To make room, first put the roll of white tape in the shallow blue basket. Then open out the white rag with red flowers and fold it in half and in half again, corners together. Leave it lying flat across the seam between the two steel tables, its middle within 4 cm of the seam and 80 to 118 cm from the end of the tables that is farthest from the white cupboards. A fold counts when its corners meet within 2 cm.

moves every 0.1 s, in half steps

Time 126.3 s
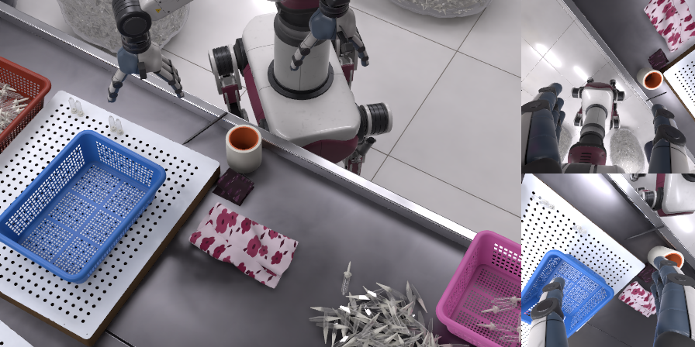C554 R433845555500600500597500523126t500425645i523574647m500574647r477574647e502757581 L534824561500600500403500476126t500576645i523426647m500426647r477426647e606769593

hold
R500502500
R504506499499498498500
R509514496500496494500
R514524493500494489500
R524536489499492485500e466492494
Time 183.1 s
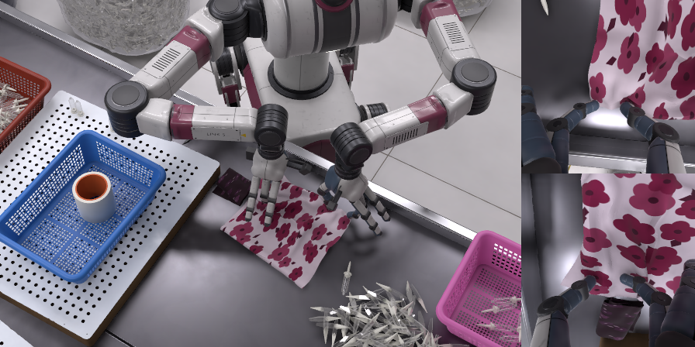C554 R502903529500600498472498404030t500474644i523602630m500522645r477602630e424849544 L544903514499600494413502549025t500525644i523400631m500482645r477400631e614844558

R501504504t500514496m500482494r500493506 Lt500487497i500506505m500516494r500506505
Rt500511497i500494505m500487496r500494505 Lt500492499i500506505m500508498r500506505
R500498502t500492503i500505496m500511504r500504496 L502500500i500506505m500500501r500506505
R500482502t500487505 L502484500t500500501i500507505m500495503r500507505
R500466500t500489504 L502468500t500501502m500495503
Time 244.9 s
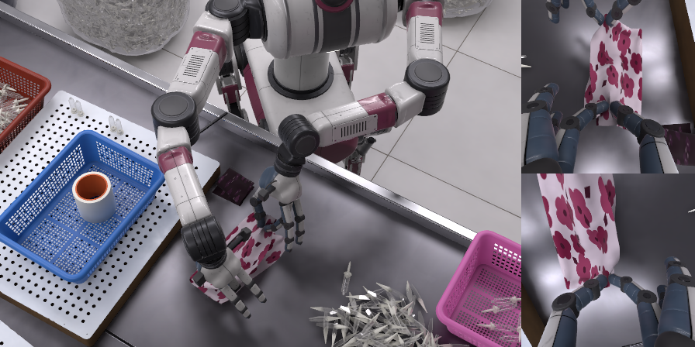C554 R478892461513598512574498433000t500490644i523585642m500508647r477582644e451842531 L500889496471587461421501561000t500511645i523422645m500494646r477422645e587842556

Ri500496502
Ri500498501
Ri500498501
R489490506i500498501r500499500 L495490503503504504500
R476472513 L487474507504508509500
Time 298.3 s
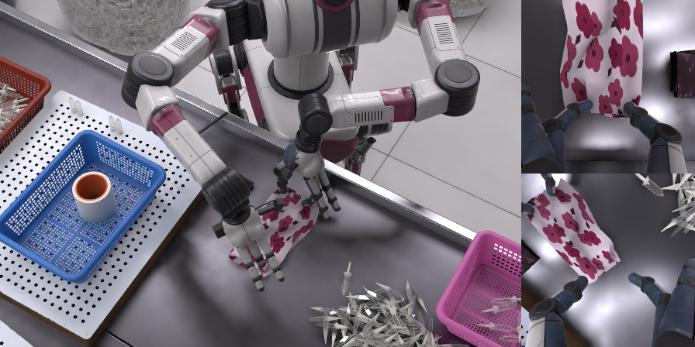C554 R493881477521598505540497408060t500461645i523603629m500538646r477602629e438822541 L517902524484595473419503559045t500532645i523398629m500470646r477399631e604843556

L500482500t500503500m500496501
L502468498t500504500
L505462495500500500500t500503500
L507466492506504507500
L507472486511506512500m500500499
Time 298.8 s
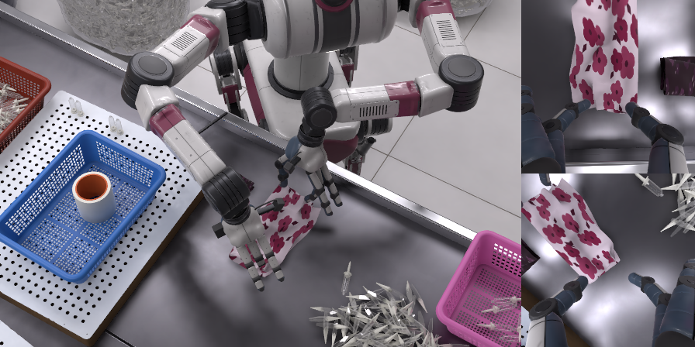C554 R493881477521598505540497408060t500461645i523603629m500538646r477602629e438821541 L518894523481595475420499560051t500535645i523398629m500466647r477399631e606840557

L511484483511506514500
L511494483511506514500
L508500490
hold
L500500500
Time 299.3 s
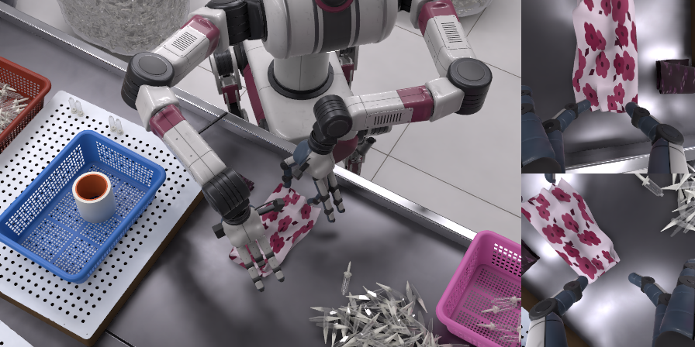C554 R493881477521598505540497408060t500461645i523603629m500538646r477602629e438822541 L519893520473595482422490562051t500535645i523398629m500467646r477399631e610843557

hold
hold
L493518508494496493500
L485534515489494486500
L482538514486494484500
L489532508489494486500
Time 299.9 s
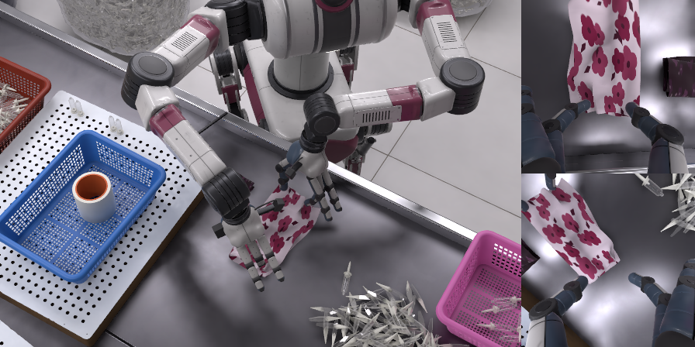C554 R493881477521598505540497408060t500461645i523603629m500538646r477602629e438822541 L517898522481595475420500560051t500535645i523398629m500467646r477399631e606842556

L495526505494496491500
L498520502
L500512500
L502508498t500505500m500496500
L504508497t500515500m500487500
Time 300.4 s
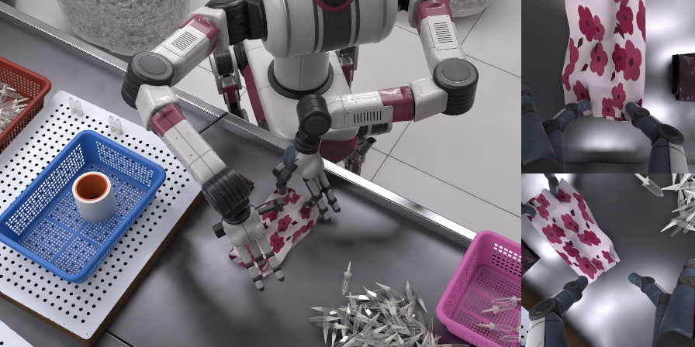C554 R493881477521598505540497408060t500461645i523603629m500538646r477602629e438821541 L517902523485595472419504558051t500535645i523398629m500466646r477399631e603842556

L505508497t500527499m500479500
L505506495t500537497m500474500
L505506495t500541494m500474500
L505506495t500532493
L507504496t500517495
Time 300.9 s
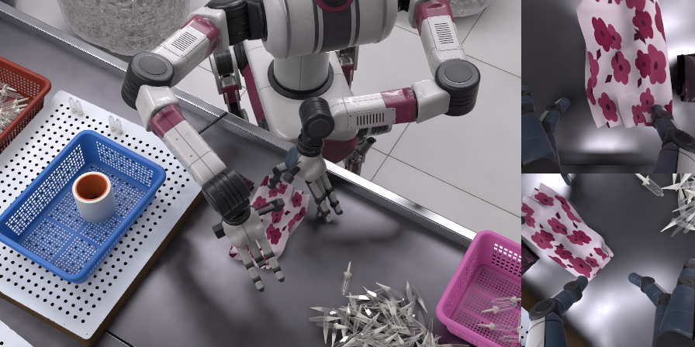C554 R493881477521598505540497408060t500461645i523603629m500538646r477602629e438822541 L518903522484595473419503558121t500573643i523398629m500435647r477399631e605843556

L507502496t500505498
L505500495t500499501
L505496495t500495503
L505492495t500493504
L505478497t500492504
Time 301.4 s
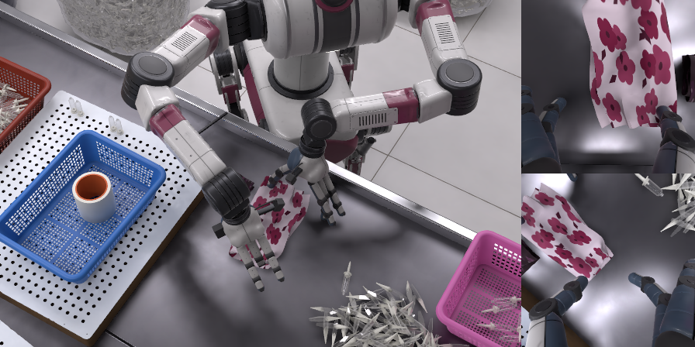C554 R493881477521598505540497408060t500461645i523603629m500538646r477602629e438822541 L520902521485595472419504558126t500580641i523398629m500430647r477399631e605843556

L505462497t500489504m500504500
L505454497506504509500t500483503m500512500
L507454494514508518500t500486501m500512500
L507466494514508518500t500489500m500511500
L505476495509504512500t500493500m500511500
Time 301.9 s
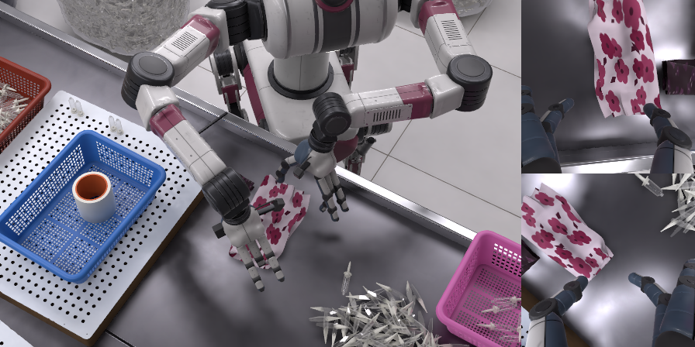C554 R493881477521598505540497408060t500461645i523603629m500538646r477602629e438822541 L521892520476595479421493561102t500562645i523398629m500442647r477399631e610840557

L504488497504502507500t500494500m500511500
Lt500494500m500511500
Lt500493500m500510500
Lt500492500m500505500
Lt500491500m500504500
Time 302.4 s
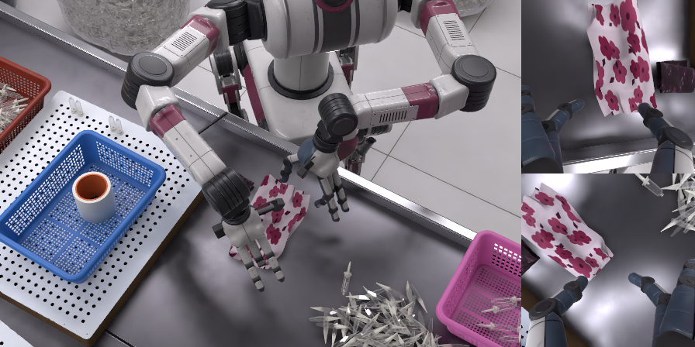C554 R493881477521598505540497408060t500461645i523603629m500538646r477602629e438822541 L522890519472594481422490562078t500553645i523398629m500457647r477399631e612841558

Lt500491500
Lt500498500m500501500
Li500502502m500506500r500501500
Lt500500499i500505505m500507499r500502502
Li500506505r500503502
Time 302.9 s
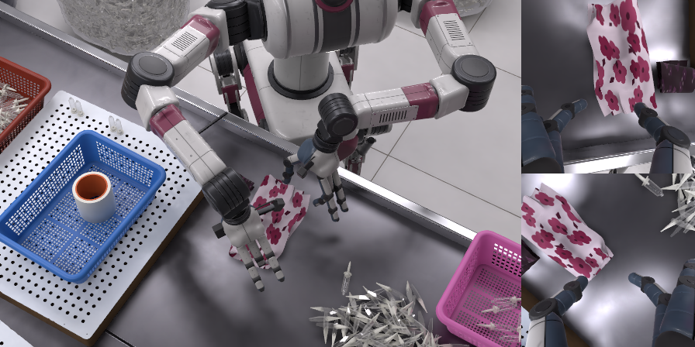C554 R493881477521598505540497408060t500461645i523603629m500538646r477602629e438822541 L522890519472594481422490562068t500548645i523399631m500462647r477402633e612841558

L495502505500498498500t500495500i500505504m500509499r500501501
L485510517497492495500t500499500i500500499m500500501r500498498e481500496
L474514530494488491500t500492500i500494495m500504501r500493494
L469518535494484489500t500488500m500504501
L469516535493484487500
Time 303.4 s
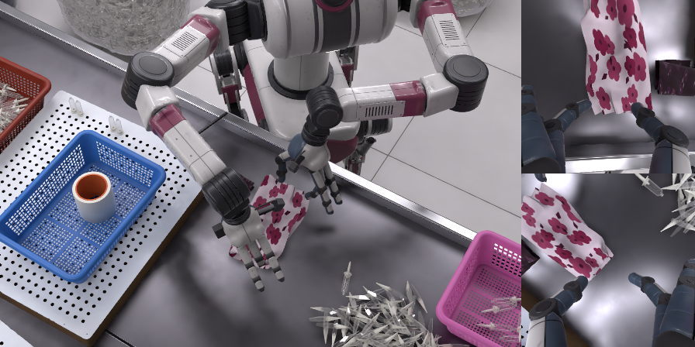C554 R493881477521598505540497408060t500461645i523603629m500538646r477602629e438821541 L517893524479595476417496556055t500541645i523398630m500469647r477400632e607840557

L471518535493484487500m500501500
L474518530494486489500t500495499i500501501m500509498r500501500
L485524517t500496500i500501500m500501500r500500499
L495528505t500496500m500505499r500500499
L500528500i500499499m500496500r500498498
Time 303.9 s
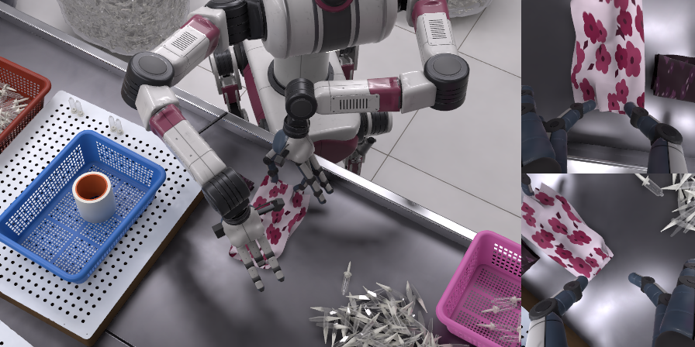C554 R493881477521598505540497408060t500461645i523603629m500538646r477602629e438821541 L512899530489595471412505548040t500532645i523399630m500474646r477402633e598839556

L498524500m500497500r500498498
L498518500
L500512500
Lr500498498
L502506500t500507500m500493500
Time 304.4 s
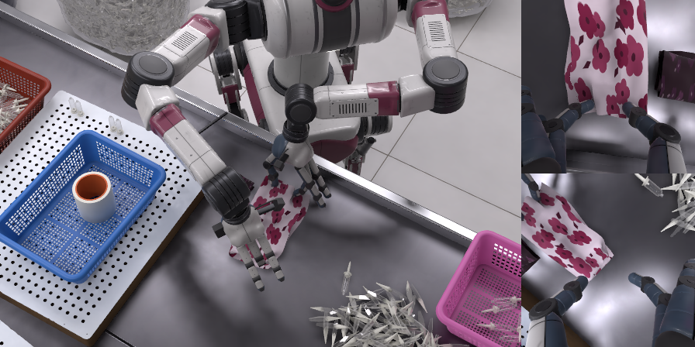C554 R493881477521598505540497408060t500461645i523603629m500538646r477602629e438821541 L512902530488595471412504548041t500530645i523397629m500472646r477403634e598841556

L505506497t500517500m500485500
L509506496t500529499m500478500r500496497
L509506496t500536497m500474500
L509506496t500546493m500473500r500495496
L509504494m500479500r500496496
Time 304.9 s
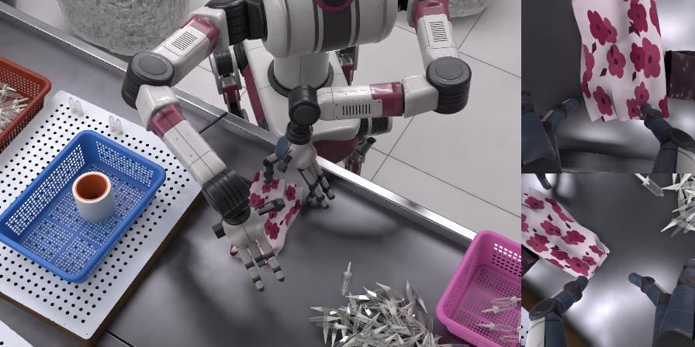C554 R493881477521598505540497408060t500461645i523603629m500538646r477602629e438822541 L514903529488595471412504548104t500564644i523397629m500442647r477401633e600841556

L509502494500502502500t500521495r500496496
L511494492506504511500t500509497
L512486491510506516500t500496503r500497498
L512474491507504513500t500490505
L509460494t500481506m500506500r500497497
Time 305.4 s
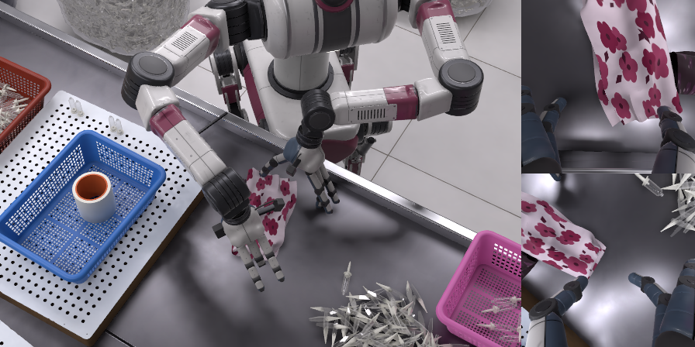C554 R493881477521598505540497408060t500461645i523603629m500538646r477602629e438822541 L517900528479595476414494551126t500580641i523397629m500430647r477400631e607843557

L511452494t500480504m500512500
L514452491m500511500
L518460488t500490500m500511499r500499499
L514470491t500494500m500511500
L509486496t500494500m500511500
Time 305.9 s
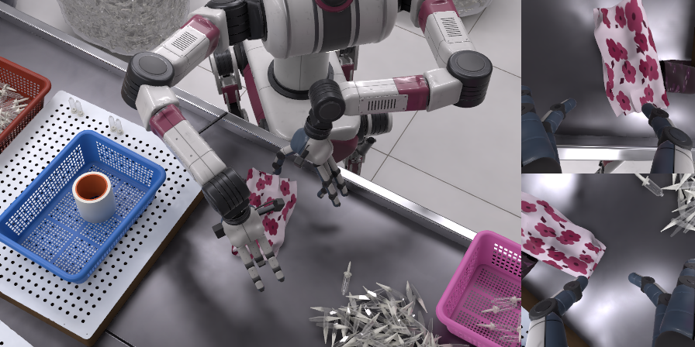C554 R493881477521598505540497408060t500461645i523603629m500538646r477602629e438821541 L520889525479595476414494551096t500560645i523397629m500446647r477398629e610837558

Lt500494500m500512500
Lt500492500m500512500
Lt500492500m500505500
Lt500491500m500505500
Lt500491500
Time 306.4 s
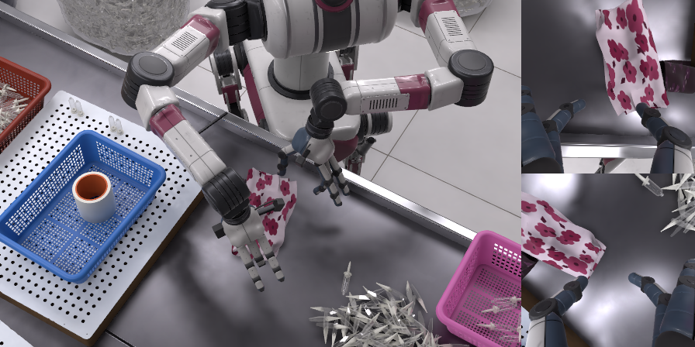C554 R493881477521598505540497408060t500461645i523603629m500538646r477602629e438821541 L521889525479595476414494551074t500550646i523397629m500459647r477398629e610837558

Lt500491499
Lt500502500m500502500
Lt500500499i500504503m500506499r500503503
Lt500499500i500506505r500505504
Li500506505r500506505
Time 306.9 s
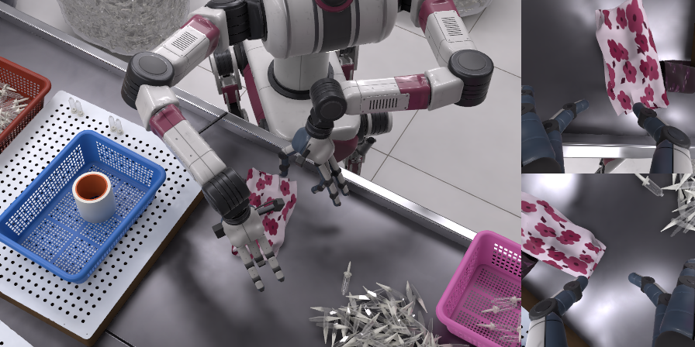C554 R493881477521598505540497408060t500461645i523603629m500538646r477602629e438821541 L520889525479595476414494551063t500546645i523400631m500465646r477400631e610837558

R502506510500498500500 L507502492500500498500t500499500m500501500
R507522535500490500500 L525504474499498494500t500505500i500499500m500492501r500499500
R514538554500482500500 L540506459500494490500t500512500i500496496m500481501r500496497
R516544564502478500500e470514512 L547508453499492488500t500514500i500494495m500477501r500495495
R515542562502478500500e473518510 L547508453499494488500t500511500m500483500
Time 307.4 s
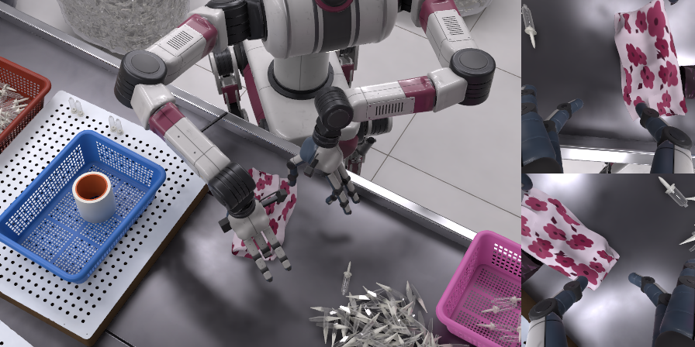C554 R495888487520598507549497413060t500461645i523603629m500538646r477602629e433823543 L528890518486596475412499548085t500553645i523400631m500451647r477400631e611836558

R514542558500480500500e479518507 L547508453499494488500
R510540547500484500500 L547508453500494490500
R504536530 L547508453498494488500r500499500
R499534513 L542508458498494490500r500500501
R496530503 L524504477499496494500r500500501
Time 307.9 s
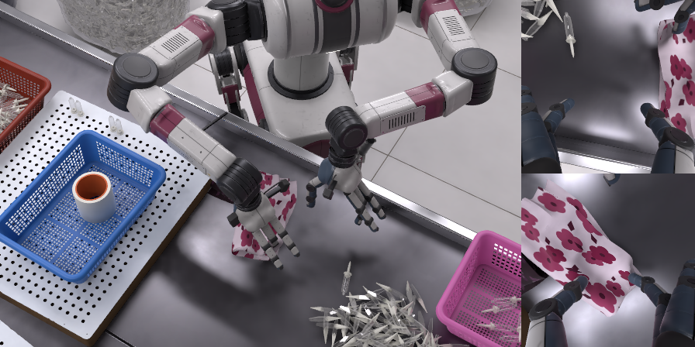C554 R497898497519598510559497419060t500461645i523603629m500538646r477602629e429826544 L540892506496597474410508543098t500559645i523397629m500442647r477397629e612836558

R494526501
R494522501
R496518501 Lr500499499
hold
R500504498
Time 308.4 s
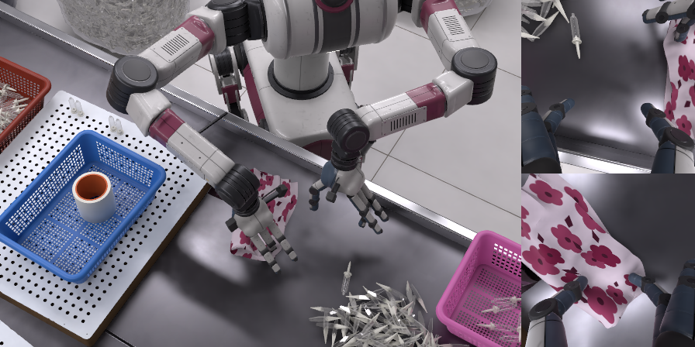C554 R496902497519598510559497419060t500461645i523603629m500538646r477602629e429828544 L541892505497597474410509543099t500559645i523397629m500442647r477399631e612836558

R499504494500504500500
R498504488500508500500
R497504478500512500500m500500501
R496504470500516500500
R495504464500518500500
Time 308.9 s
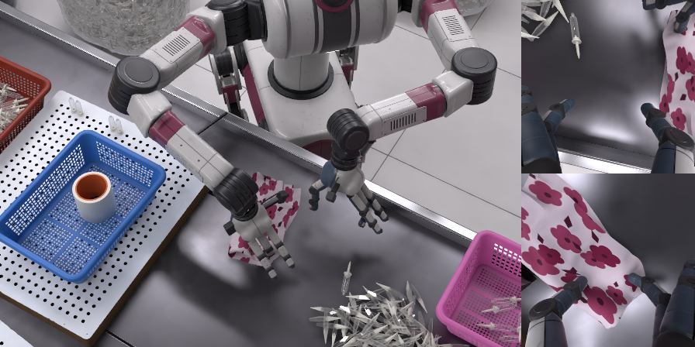C554 R496902493520598508552497415059t500460645i523603629m500537646r477602629e430828543 L541892505497597474410509543099t500559645i523397629m500442647r477399631e612836558

R494504460500520500500
R491504459500522500500m500502501
R490504461500520502500
R491504467500518502500e511508492
R492504473500514500500
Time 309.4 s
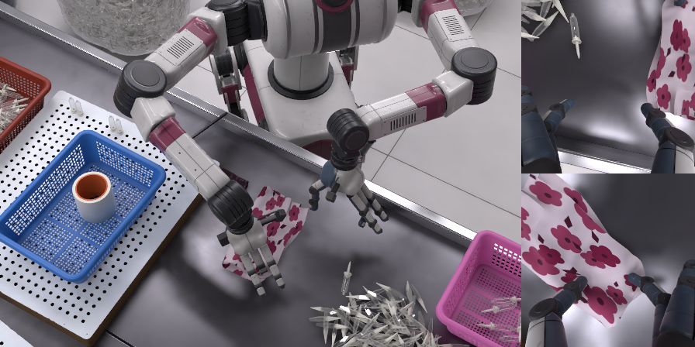C554 R494902484521598505538497408060t500460645i523603629m500537647r477602629e433829541 L541892505497597474410509543099t500559645i523397629m500442647r477399631e612836558

R494504483500508500500m500502500
R498504488500504500500
R499504494t500501501
hold
hold
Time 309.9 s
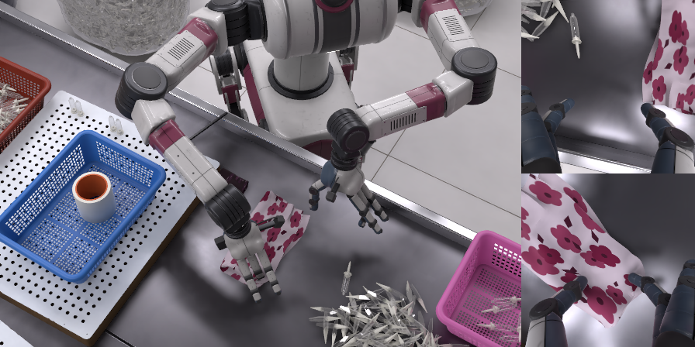C554 R493902481521598504533497406060t500460645i523603629m500538647r477602629e434829541 L541892505497597474410509543099t500559645i523397629m500442647r477399631e612836558

L503518493
L504536489
L504542489
L502538491
Rt500500499 L499528494
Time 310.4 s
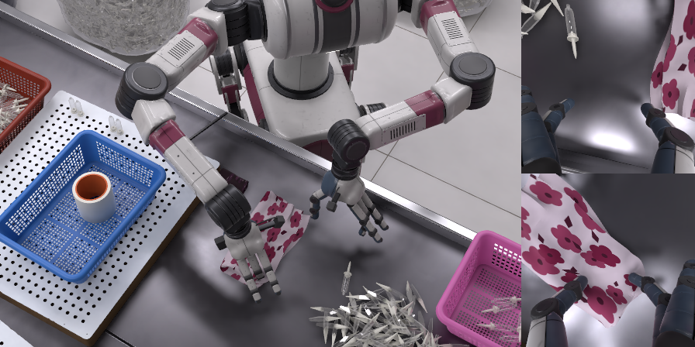C554 R493902481521598504533497406060t500460646i523603629m500538647r477602629e434829541 L542899503497597474410509543099t500559645i523397629m500442647r477399630e612840558

L496520499
L493510504
L491508506
L489506506
L487506507t500502500
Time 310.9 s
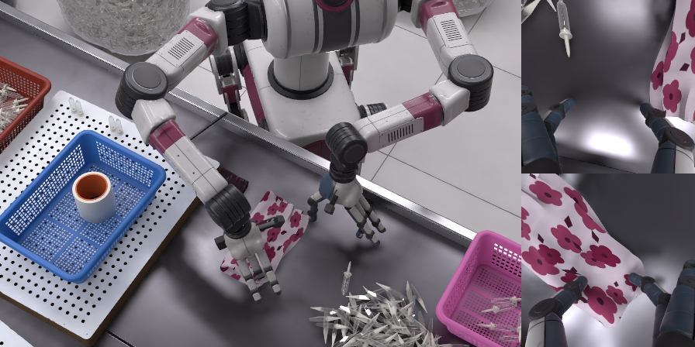C554 R493902481521598504533497406060t500460645i523603629m500538647r477602629e434829541 L540902504496597474410508542098t500558645i523397629m500442647r477399630e611841557

L485506507
L487506507t500503499e489508496
L489506504t500504499
L491506504
hold
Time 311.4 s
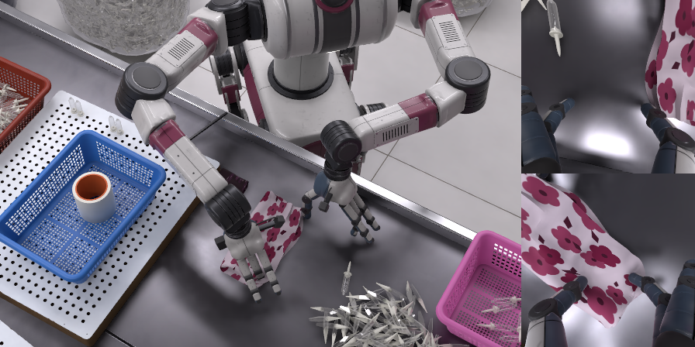C554 R493902481521598504533497406060t500460645i523603629m500538646r477602629e434829541 L537902505496597474410508543099t500559645i523397629m500442647r477399630e610842557

Rt500501501m500502501 Lt500503500
hold
hold
L502494498
R500500498m500501500 L504484497
R500478500 L505472497t500499500
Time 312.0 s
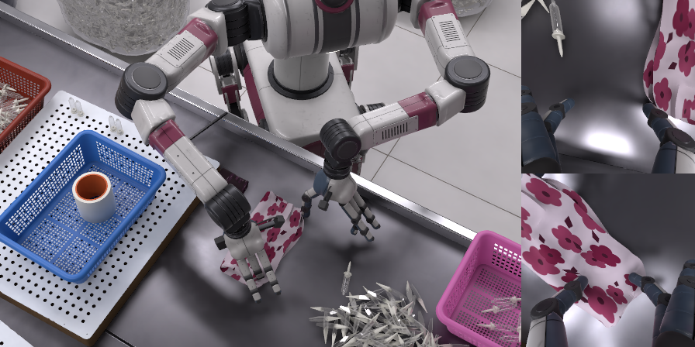C554 R493902481521598504533497406060t500461645i523603629m500539647r477602629e434829541 L537900505497597474410508543102t500562645i523397629m500442647r477399631e610841557

R501454504500502500500 L504468499
R503450516497508496500t500499500 L503464504t500498500
R504466530496516493500m500499500 L501464506
R505484542496524489500 L500478502
R507494552493530487500e440506543
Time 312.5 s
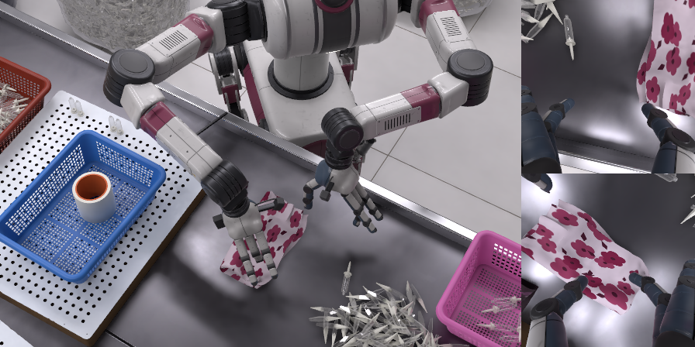C554 R494893486526597499522493403061t500461645i523603629m500539647r477602629e427825546 L538892506497596474410509543100t500560645i523397629m500442647r477399630e610836558

R508500558493532485500e438522544 L500500500
R510502559493532485500e440526545
R510502559494532483500e446532544
R510502559494532483500e446536546
R508504560493532485500e454530544
